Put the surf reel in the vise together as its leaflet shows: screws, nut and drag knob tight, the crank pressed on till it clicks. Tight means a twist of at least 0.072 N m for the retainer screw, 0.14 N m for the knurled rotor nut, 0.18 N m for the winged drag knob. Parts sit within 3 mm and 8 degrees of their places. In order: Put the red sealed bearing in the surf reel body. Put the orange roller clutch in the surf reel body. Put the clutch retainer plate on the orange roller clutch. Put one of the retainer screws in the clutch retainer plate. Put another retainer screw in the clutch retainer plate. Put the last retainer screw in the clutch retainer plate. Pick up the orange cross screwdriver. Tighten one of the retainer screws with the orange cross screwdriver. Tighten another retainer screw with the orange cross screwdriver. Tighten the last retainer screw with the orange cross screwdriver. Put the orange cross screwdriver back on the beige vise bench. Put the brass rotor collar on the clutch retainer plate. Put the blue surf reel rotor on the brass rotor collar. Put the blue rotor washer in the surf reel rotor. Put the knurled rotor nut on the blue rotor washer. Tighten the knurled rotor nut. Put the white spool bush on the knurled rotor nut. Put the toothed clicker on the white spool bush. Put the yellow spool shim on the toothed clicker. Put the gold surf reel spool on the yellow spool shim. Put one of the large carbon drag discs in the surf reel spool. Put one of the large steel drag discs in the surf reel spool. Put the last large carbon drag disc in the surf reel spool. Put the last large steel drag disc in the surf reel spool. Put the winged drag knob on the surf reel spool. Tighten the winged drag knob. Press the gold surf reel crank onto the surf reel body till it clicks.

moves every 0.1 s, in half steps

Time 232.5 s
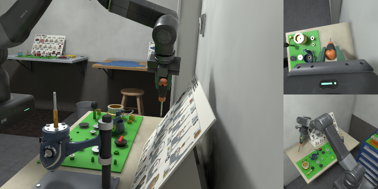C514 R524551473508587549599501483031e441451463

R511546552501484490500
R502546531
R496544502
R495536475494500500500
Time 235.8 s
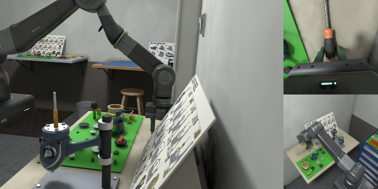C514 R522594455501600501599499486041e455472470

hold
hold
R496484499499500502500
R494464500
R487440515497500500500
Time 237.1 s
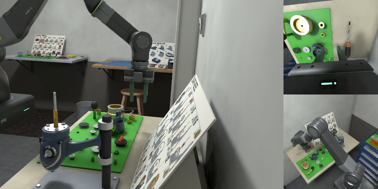C514 R499568483500600500599500486041e432445485

R455566546
R473572522
R487560510
R493540505
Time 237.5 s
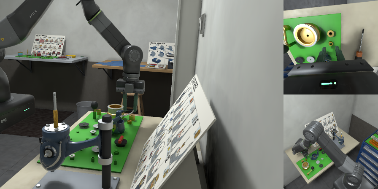C514 R492582490500600500599500486031e436450491

R494522500
R496508499
R497504497
hold
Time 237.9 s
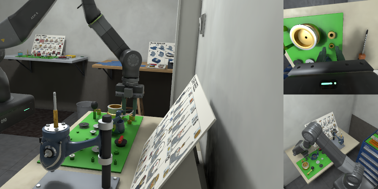C514 R492585490500600500599500486031e438451491

hold
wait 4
R498498496
hold
hold
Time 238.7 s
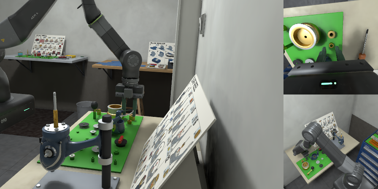C514 R492585489500600500599500486031e438451491

hold
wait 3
R500508500
R501518498
R501522498
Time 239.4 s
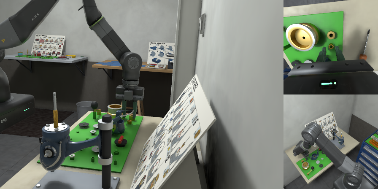C514 R492588489500600500599500486031e439453491

R500522500
R499518502
R499514502
R498506499
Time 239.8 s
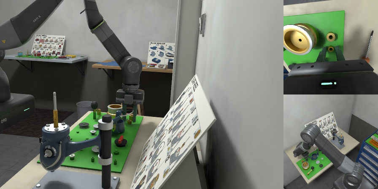C514 R492592490500600500599500486031e441456492

R497502497
hold
hold
R498498499500500500482
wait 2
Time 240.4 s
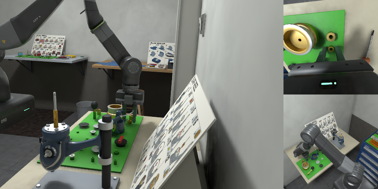C514 R492592490500600500599500486031e442456492

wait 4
R498500499500500500494
hold
hold
R497482500
R494462500
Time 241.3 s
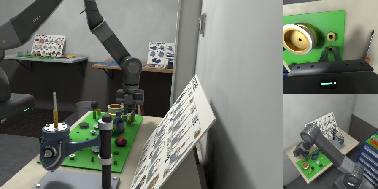C514 R492591490500600500599500486018e441455492

R496434499
R494412495
R490394481
R483390462
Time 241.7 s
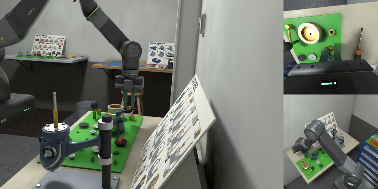C514 R491573488501600500599499486018e431444488

R478402436
R471420417
R466432408
R461436404
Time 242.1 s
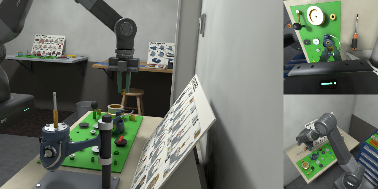C514 R485555472501600500599500486018e418433478

R457440400
R456448397
R455458396
R456464394
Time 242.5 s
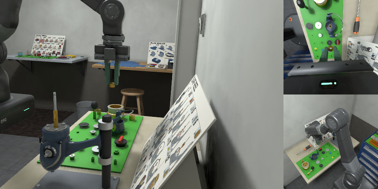C514 R476544450501600500599500486018e407426468

R458468396
R461470398
R462466397
R460462392
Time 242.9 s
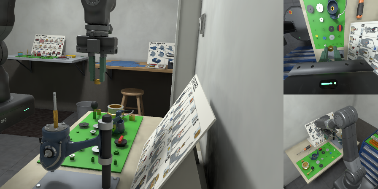C514 R468537427500600500599500486018e400423459

R460462392
R462464394
R460468395
R458472398
